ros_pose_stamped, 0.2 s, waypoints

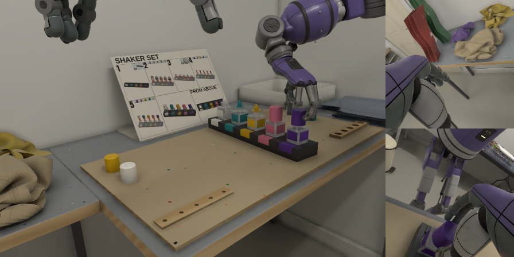R 414 -226 120, 0 1 -100, -84 54 0, 46, tips 15 16 124, 23 78 126, 6 77 125, -10 40 66. L 431 329 331, 0 1 -100, -94 -34 0, 96, tips 15 12 123, 21 -106 124, 4 -106 125, -13 -107 122. Base. Camera 260 528 318, 51 -81 -30, -85 -52 -5
right_pose: {position: {x: 0.4139, y: -0.2257, z: 0.1200}, orientation: {x: -0.479, y: 0.878, z: 0.003, w: 0.003}}
right_gripper: {position: 0.0460}
right_thumb: {thumb_x: 0.0148, thumb_y: 0.0164, thumb_z: 0.1244}
right_index: {index_x: 0.0235, index_y: 0.0776, index_z: 0.1257}
right_middle: {middle_x: 0.0064, middle_y: 0.0771, middle_z: 0.1254}
right_ring: {ring_x: -0.0101, ring_y: 0.0401, ring_z: 0.0660}
left_pose: {position: {x: 0.4306, y: 0.3294, z: 0.3314}, orientation: {x: -0.817, y: 0.576, z: 0.001, w: 0.003}}
left_gripper: {position: 0.0960}
left_thumb: {thumb_x: 0.0150, thumb_y: 0.0120, thumb_z: 0.1231}
left_index: {index_x: 0.0211, index_y: -0.1057, index_z: 0.1242}
left_middle: {middle_x: 0.0040, middle_y: -0.1062, middle_z: 0.1253}
left_ring: {ring_x: -0.0125, ring_y: -0.1069, ring_z: 0.1215}
base: {forward: 0.0000, left: 0.0000, turn_left: 0.000}

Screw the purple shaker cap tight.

right_pose: {position: {x: 0.4135, y: -0.2259, z: 0.1195}, orientation: {x: -0.681, y: 0.732, z: 0.000, w: -0.002}}
right_gripper: {position: 0.0462}
right_thumb: {thumb_x: 0.0143, thumb_y: 0.0166, thumb_z: 0.1244}
right_index: {index_x: 0.0236, index_y: 0.0772, index_z: 0.1257}
right_middle: {middle_x: 0.0063, middle_y: 0.0770, middle_z: 0.1253}
right_ring: {ring_x: -0.0101, ring_y: 0.0401, ring_z: 0.0661}
left_pose: {position: {x: 0.4305, y: 0.3295, z: 0.3313}, orientation: {x: -0.817, y: 0.576, z: 0.001, w: 0.003}}
base: {forward: 0.0000, left: 0.0001, turn_left: 0.000}
